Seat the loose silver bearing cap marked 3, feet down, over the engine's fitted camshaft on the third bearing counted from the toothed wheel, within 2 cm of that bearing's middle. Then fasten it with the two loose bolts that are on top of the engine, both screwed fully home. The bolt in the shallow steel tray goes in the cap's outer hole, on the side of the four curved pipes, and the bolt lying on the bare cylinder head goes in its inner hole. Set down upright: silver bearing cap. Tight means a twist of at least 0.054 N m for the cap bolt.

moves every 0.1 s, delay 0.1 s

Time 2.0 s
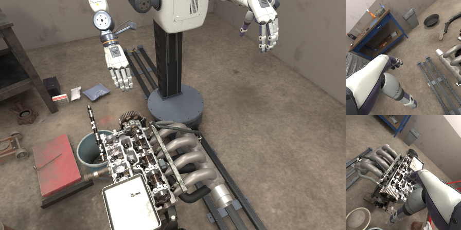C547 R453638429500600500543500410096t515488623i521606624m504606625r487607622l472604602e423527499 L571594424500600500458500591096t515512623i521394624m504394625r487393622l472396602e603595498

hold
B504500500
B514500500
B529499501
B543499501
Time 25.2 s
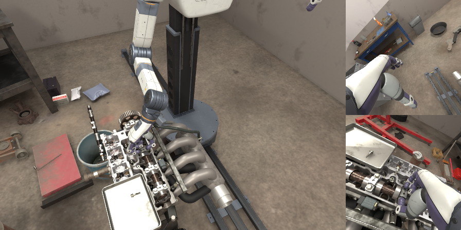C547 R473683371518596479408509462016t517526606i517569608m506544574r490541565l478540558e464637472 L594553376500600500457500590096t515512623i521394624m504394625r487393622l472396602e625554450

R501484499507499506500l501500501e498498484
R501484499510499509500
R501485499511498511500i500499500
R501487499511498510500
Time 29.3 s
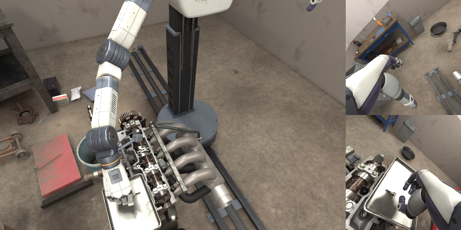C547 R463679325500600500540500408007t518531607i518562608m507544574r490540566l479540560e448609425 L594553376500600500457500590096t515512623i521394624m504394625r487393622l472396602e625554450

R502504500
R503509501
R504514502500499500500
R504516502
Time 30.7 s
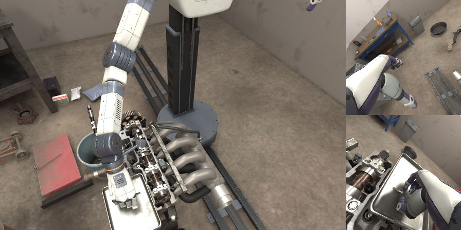C547 R465687325500600500541500409007t518531607i518562608m507544574r490540566l479540560e453610423 L594553376500600500457500590096t515512623i521394624m504394625r487393622l472396602e625554450

Ri501495500
Rt500498499i500499499
Rt500499499i500499499m500500499r500500499l500500499
Rm500500497r500500498l500500498
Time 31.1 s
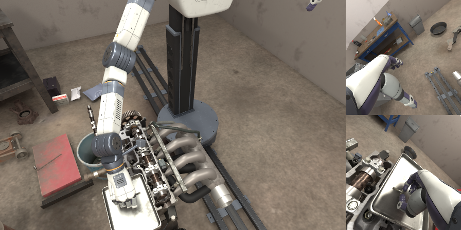C547 R465687325500600500541500409002t518534607i518558608m507544574r490540566l479540560e453610423 L594553376500600500457500590096t515512623i521394624m504394625r487393622l472396602e625554450

Rt500501499i500499500r500500497
Ri500498500l500500498
Rm500500499
Rt500502499m500500499
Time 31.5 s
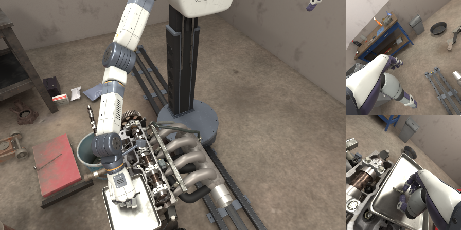C547 R465687325500600500541500409002t518534606i518558608m507544571r490540563l478540557e453610423 L594553376500600500457500590096t515512623i521394624m504394625r487393622l472396602e625554450

R500498500t500502500r500501499
R500495500500500501500i500498499
R499489502498500505500
R500483504495500510500
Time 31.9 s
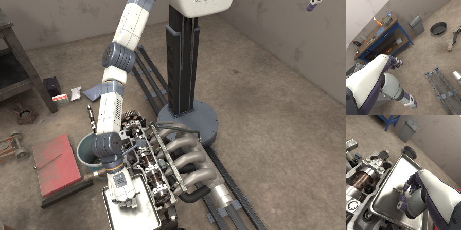C547 R465686325499600500541500409001t518534606i518558608m507544571r490541562l478540557e451611424 L594553376500600500457500590096t515512623i521394624m504394625r487393622l472396602e625554450

R500479508493500514500
R501479512493500516500
R500485518492500517500
R500492524492500518500
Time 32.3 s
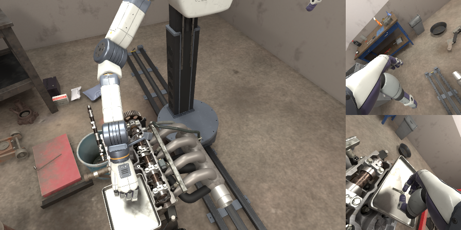C547 R464677329478597490541500409001t517534607i518557608m507544571r490541562l478540557e441611433 L594553376500600500457500590096t515512623i521394624m504394625r487393622l472396602e625554450

R499497528492500518500
R498497528492500518500
R498498528492501518500
R498498529492501518500
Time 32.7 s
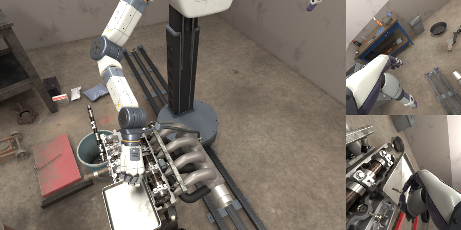C547 R463675340454587480541500409001t517534607i518557608m507544571r490541562l478540557e437615444 L594553376500600500457500590096t515512623i521394624m504394625r487393622l472396602e625554450

R497500529493500515500
R494503530494500512500e491504522
R492508530e489500522
R491511530
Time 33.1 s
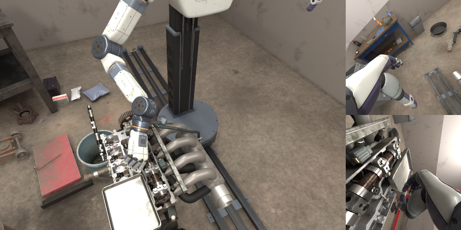C547 R461675352438574472540500408001t517534607i518557608m507544571r490541562l478540557e434617454 L594553376500600500457500590096t515512623i521394624m504394625r487393622l472396602e625554450

R491511529
R493510526
R499506517500500501500
R506502509
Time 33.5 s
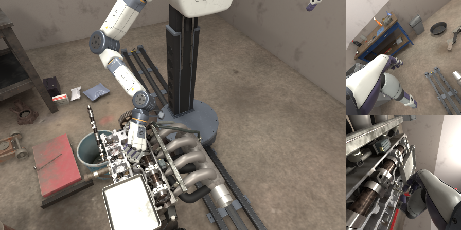C547 R458679363438573472540500408001t517534607i518557608m507544571r490541562l478540557e430617462 L594553376500600500457500590096t515512623i521394624m504394625r487393622l472396602e625554450

R509500505
R509499504
R508499504
R507499503
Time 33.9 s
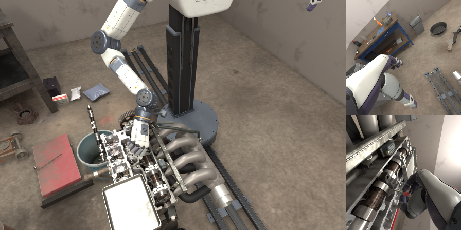C547 R461679366437573472540500408001t517534607i518557608m507544571r490541562l478540557e432618463 L594553376500600500457500590096t515512623i521394624m504394625r487393622l472396602e625554450

R505500503
R504500502
R502500501
hold
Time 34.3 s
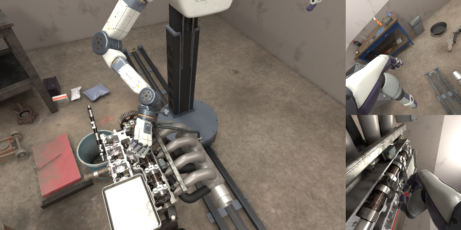C547 R463679367437573472540500408001t517534607i518557608m507544571r490541562l478540557e433619463 L594553376500600500457500590096t515512623i521394624m504394625r487393622l472396602e625554450

hold
R498497499
R497493498
R499486500
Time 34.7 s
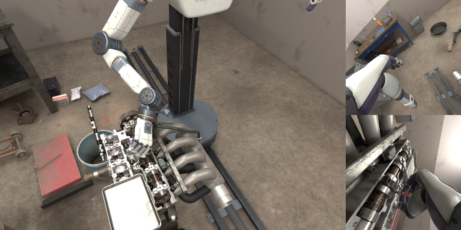C547 R463678366437573472540500408001t517534607i518557608m507544571r490541562l478540557e432618463 L594553376500600500457500590096t515512623i521394624m504394625r487393622l472396602e625554450

R504481502
R515486507499500502500
R524494511498500505500
R527501513498500505500e517514502
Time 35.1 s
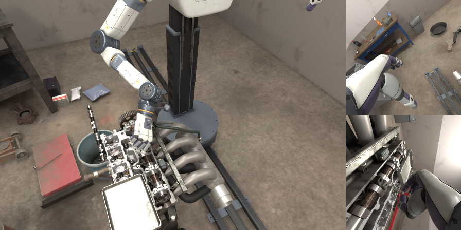C547 R467672368436572472540500409001t517534607i518557608m507544571r490541562l478540557e433620463 L594553376500600500457500590096t515512623i521394624m504394625r487393622l472396602e625554450

R524504511498500504500e515512501
R514508506
R505509502
R500506500
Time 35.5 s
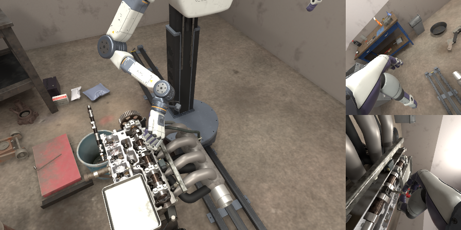C547 R475674371433568470540500408001t517534607i518557608m507544571r490541562l478540557e438623464 L594553376500600500457500590096t515512623i521394624m504394625r487393622l472396602e625554450

hold
hold
hold
R499502500
R498504500
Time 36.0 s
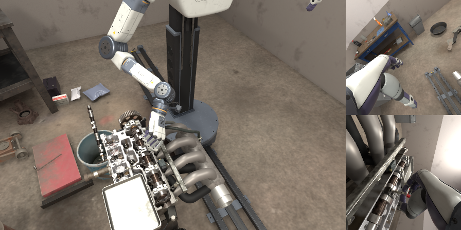C547 R475675371433568470540500409001t517534607i518557608m507544571r490541562l478540557e438624464 L594553376500600500457500590096t515512623i521394624m504394625r487393622l472396602e625554450

R499504500
R500504500
hold
R500502500
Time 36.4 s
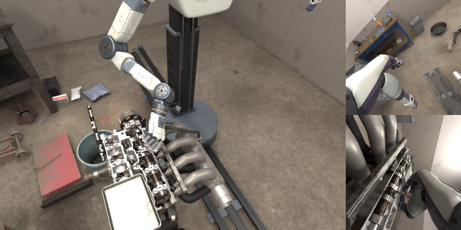C547 R474677371433568470540500409001t517534607i518557608m507544571r490541562l478540557e439624464 L594553376500600500457500590096t515512623i521394624m504394625r487393622l472396602e625554450

hold
hold
hold
R500501500
R500503499
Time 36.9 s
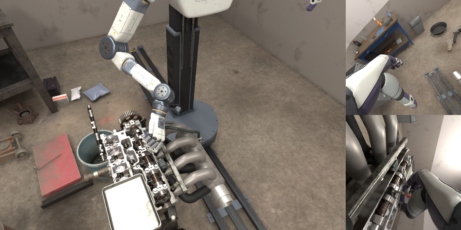C547 R474677371433568470540500409001t517534607i518557608m507544571r490541562l478540557e439624464 L594553376500600500457500590096t515512623i521394624m504394625r487393622l472396602e625554450

R500505499
R500506499
R500505499
R500503499
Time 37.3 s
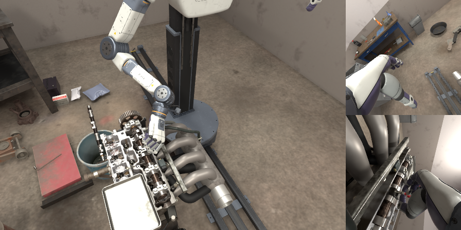C547 R474680371433568470540500409001t517534607i518557608m507544571r490541562l478540557e440625464 L594553376500600500457500590096t515512623i521394624m504394625r487393622l472396602e625554450

R500502500
hold
hold
hold
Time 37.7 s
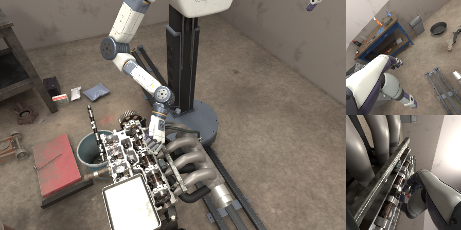C547 R474680371433568470540500409001t517534606i518557608m507544571r490541562l478540557e440625464 L594553376500600500457500590096t515512623i521394624m504394625r487393622l472396602e625554450

Rt500501500i500499500
Rt500499500i500499500
Rt500498500i500502500
Rt500495501i499504499
hold
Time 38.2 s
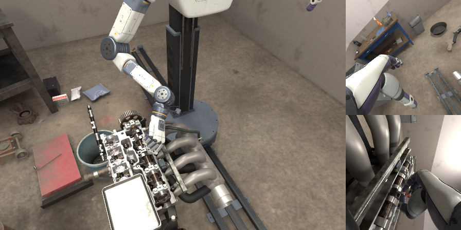C547 R474680371433568470540500409004t517532607i518559608m507544571r490541562l478540557e440625464 L594553376500600500457500590096t515512623i521394624m504394625r487393622l472396602e625554450

Rt500499500i499504500m500500501r500500501l500500501
Rm500500502r500500502l500500502
hold
Rm500500502r500500502
R500499500l501500501
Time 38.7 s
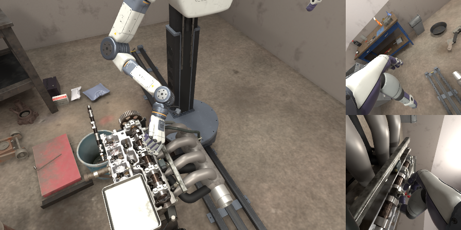C547 R474680371433568470540500409007t517531607i518563608m507544573r490541564l478540559e440625464 L594553376500600500457500590096t515512623i521394624m504394625r487393622l472396602e625554450

Rm499500502r500499501
Rr500499501
R501497500m500500501
R502492501501500498500
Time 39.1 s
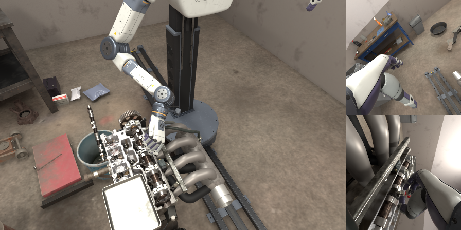C547 R474679371433568470540500409007t517531607i518563608m506543574r490540566l479539559e440625464 L594553376500600500457500590096t515512623i521394624m504394625r487393622l472396602e625554450

R501491501503500494500
R500495500505500489500
R499499500507500485500
R499499500508500483500
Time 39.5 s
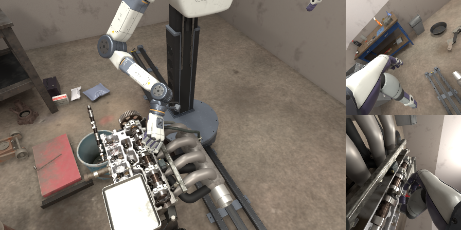C547 R475678371443578475540500409007t517531607i518563608m507543574r490540566l479539559e436622464 L594553376500600500457500590096t515512623i521394624m504394625r487393622l472396602e625554450

R499499500508500482500
R499499500508500483500
R499499500508500483500
R499500500508500482500
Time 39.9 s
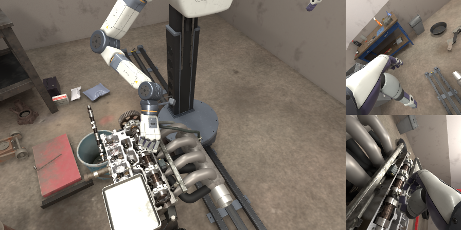C547 R475678372465592484540500409007t517531607i518563608m507543574r490540566l479539559e429616463 L594553376500600500457500590096t515512623i521394624m504394625r487393622l472396602e625554450

R499500500508500482500
R499500499508500483500
R498501500508500484500
R499502500508500484500
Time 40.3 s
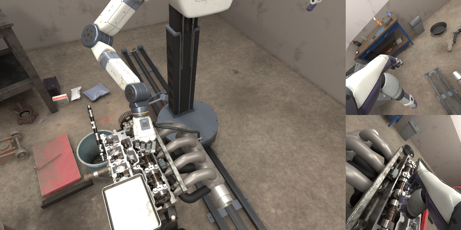C547 R476678372489599495541500409007t517531607i518563608m507543574r490540566l479539559e423609461 L594553376500600500457500590096t515512623i521394624m504394625r487393622l472396602e625554450

R499504500506500488500
R499507500503500494500
R500507500
hold
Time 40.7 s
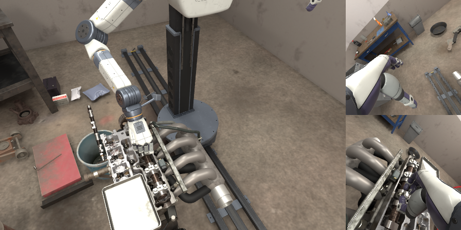C547 R476681372500600500541500409007t517531607i518563608m507543574r490540566l479539559e421606459 L594553376500600500457500590096t515512623i521394624m504394625r487393622l472396602e625554450

hold
hold
Rt500505500i500495500
hold
R500500500500501499500i501495500
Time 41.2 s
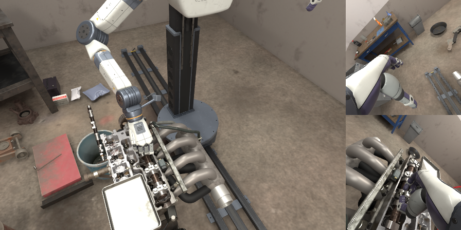C547 R476681372500600500541500409002t517535607i518560608m507543574r490540566l479539559e421607459 L594553376500600500457500590096t515512623i521394624m504394625r487393622l472396602e625554450

Ri501495500
Ri501495500
R500500500500504500500t500498499i500499499
R501501501500521501500t500501497i500497497m500500498r500500499l500500499
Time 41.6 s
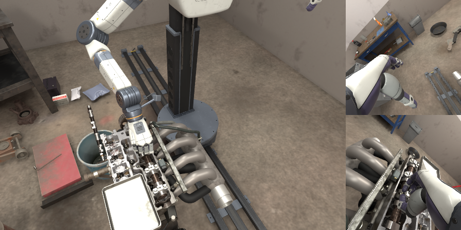C547 R476681372500600500538500407000t517535607i519556609m507544574r490540566l479539559e422608460 L594553376500600500457500590096t515512623i521394624m504394625r487393622l472396602e625554450

R500501501500541501500t501505496i501495496m500500497r500500497l500500497
R499500501500554500500t501507497m500500497e561557532
R499500501500557500500t501507497i501493497m500500497r500500497
R500500501500557501500m500500497r500500497l501501498
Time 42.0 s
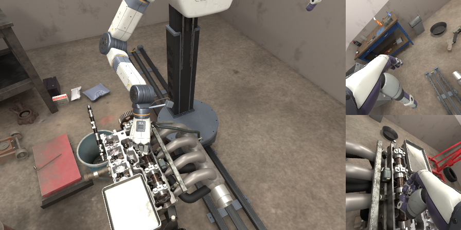C547 R476681373501600500472500404000t518535606i519556607m507544571r491540563l479539557e444628471 L594553376500600500457500590096t515512623i521394624m504394625r487393622l472396602e625554450

R500501501500558501500t501507497m500500497l501501498e573531493
R501501501500558501500t501508497m500500497r500500497l501501498
R502501502501557501500m500500497r500500497l500500498e556510470
R502501502501558501500e549501462
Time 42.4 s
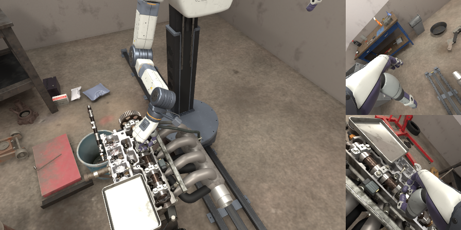C547 R476681373502600499411501455000t518536606i519556608m507544567r491540559l479541554e471637464 L594553376500600500457500590096t515512623i521394624m504394625r487393622l472396602e625554450

R501501501501558501500m500500497r499501498l500500498
R501501501501557501500
R502501501501554501500
R502501500501536501500m500501498r500501499l500501499
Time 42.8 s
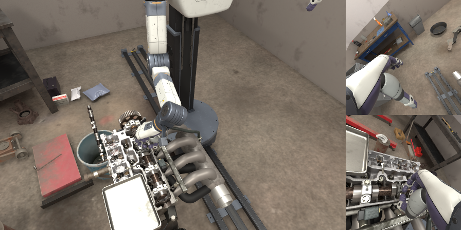C547 R476681374500600499406500534000t518535606i519556608m507544564r490541558l479541552e490634448 L594553376500600500457500590096t515512623i521394624m504394625r487393622l472396602e625554450

R502501500501515500500
hold
Rt500507496i502492495r500501499
Rt500505497i501493496
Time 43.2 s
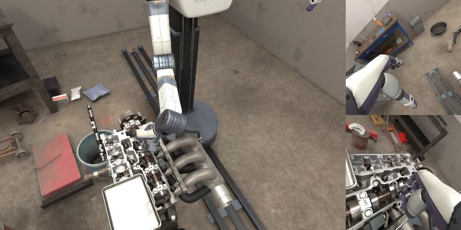C547 R477681374500600500411500546000t518536606i519556608m507545563r490542557l478542551e493632445 L594553376500600500457500590096t515512623i521394624m504394625r487393622l472396602e625554450

Rt500502499i501497499
Rt500499500i500501500r500499501
R501502500t500497500i500503500
R501502500500496500500t500494500i499505500
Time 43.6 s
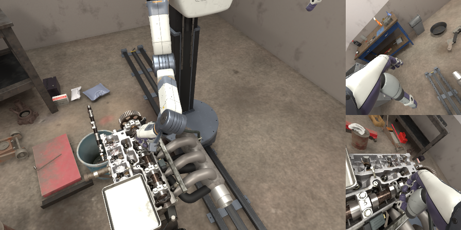C547 R477681374500600500411500546001t518535606i519557608m507545563r490541557l478542551e493633445 L594553376500600500457500590096t515512623i521394624m504394625r487393622l472396602e625554450

R499501500500478500500t500496500e483508516
R498500499500457500500
R498500500500446500500i500502500m500499505r500500502l501498502
R498500500500444500500m500499506r500499506l501497503e448507538
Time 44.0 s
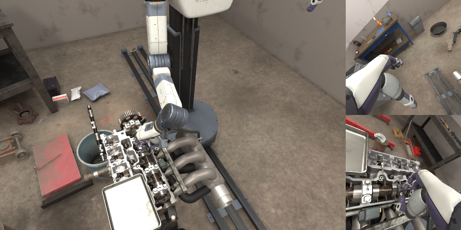C547 R476681373500600500400500498007t518531606i518562608m507544564r490541558l479541552e483637455 L594553376500600500457500590096t515512623i521394624m504394625r487393622l472396602e625554450

R499500500500443500500m500500506l500498505
R499500499500443499500t499500501m499500506r500500503e436492529
R500500498500443499500m499500505r500500502l500500503
R499499498499442499500m500500504r500500502e429474514
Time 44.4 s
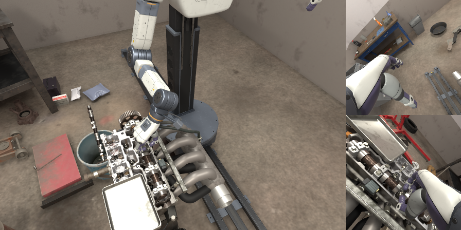C547 R476681373499600501441500419007t517531607i518563608m506544572r490540563l479539557e457634467 L594553376500600500457500590096t515512623i521394624m504394625r487393622l472396602e625554450

R500499498499443498500l500500502
R500499498500443498500r500500502
R501500498500444499500m500500501l500500502e434444475
R501499498500445499500
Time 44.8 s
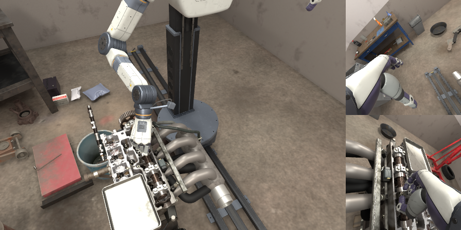C547 R477682373499600501509501400007t517531607i518563608m506544574r490540565l478539559e429617465 L594553376500600500457500590096t515512623i521394624m504394625r487393622l472396602e625554450

R500498498500455498500t500500499
R498498498500465498500
R499499499500472498500
R499498497499474499500
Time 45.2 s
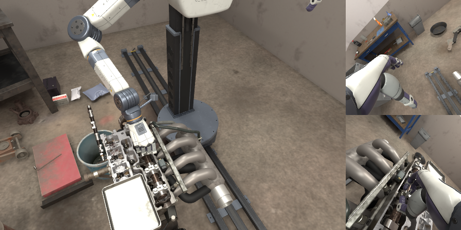C547 R477682373499600501560501420007t517531606i518563608m506544574r490540566l478539560e417595448 L594553376500600500457500590096t515512623i521394624m504394625r487393622l472396602e625554450

R498498497499475500500
R498499497500475500500
R500499498500474499500
R502499499500473499500e510519500
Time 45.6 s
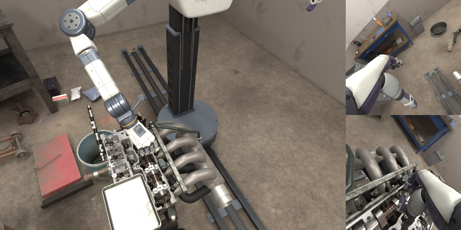C547 R476681372499600500585501447007t517531606i518563608m506544574r490540566l478539560e418590442 L594553376500600500457500590096t515512623i521394624m504394625r487393622l472396602e625554450

R502499500500469500500
R501500500500459500500
R501500499500449500500
R502500500501444500500
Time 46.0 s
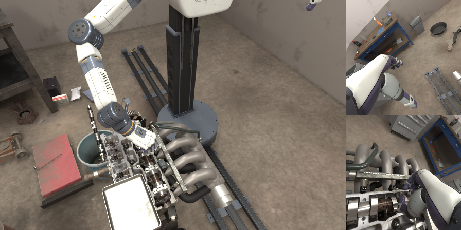C547 R477681372500600499600500501007t517531606i518563608m506544574r490540566l478539560e426599437 L594553376500600500457500590096t515512623i521394624m504394625r487393622l472396602e625554450

R502500501501442500500
R502500501500442500500
R501500501500443501500
R500499501500443502500
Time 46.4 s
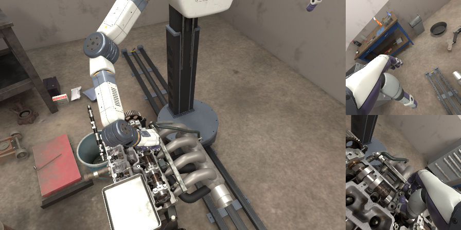C547 R478681373501600499567499574007t517531606i518563608m506544574r490540566l478539560e443603423 L594553376500600500457500590096t515512623i521394624m504394625r487393622l472396602e625554450

R499499501500450502500
R499500500500470501500
R499501499500488501500
hold
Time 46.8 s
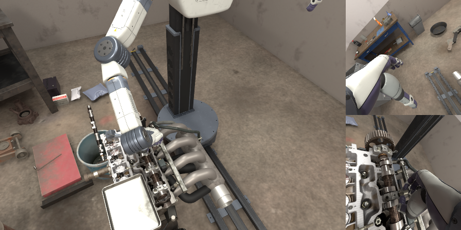C547 R478681373501600500526500597007t517531606i518563608m506544574r490540566l478539560e450602417 L594553376500600500457500590096t515512623i521394624m504394625r487393622l472396602e625554450

hold
hold
R500500500t500502500i500497499
R500500500500501501500t500505500i500495500
Ri500495500
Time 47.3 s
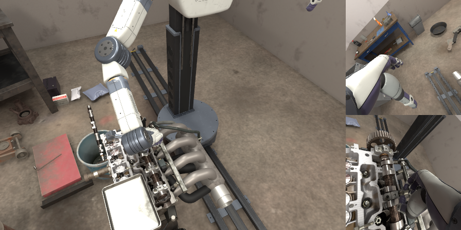C547 R478681373500600500526500596004t517533606i518560608m506544574r490540566l478539560e451602417 L594553376500600500457500590096t515512623i521394624m504394625r487393622l472396602e625554450

Ri500495500
hold
R500500500500504500500t500498500i500499499
R500500499500523500500t501500499i501497498m500500499l501500499e488498506
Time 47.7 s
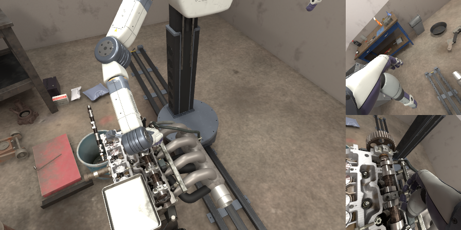C547 R478681373500600500529500596001t517535606i518558608m506544574r490540566l478539560e450603417 L594553376500600500457500590096t515512623i521394624m504394625r487393622l472396602e625554450

R499501499500544500500t501503498i501494497m500500497r500500497l501500497
R498500498500555499500t501506497i502493496
R498500499500557499500m500500497r500500497l501500497
R498500499500557500500t501507497i501492496m500500497r500500497l501500497
